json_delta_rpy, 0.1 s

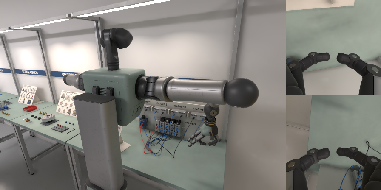R 253 -466 221, 7 3 -100, -35 94 0, 12, tips 0 -16 129, 23 102 129, 0 14 131, -23 103 129. L 455 433 203, 6 -3 -100, 33 94 0, 12, tips 0 15 129, 23 -102 129, 0 -14 130, -23 -101 131. Base. Camera -587 -534 793, 83 47 -31, 48 -87 -5

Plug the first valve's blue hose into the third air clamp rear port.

{"done": true}
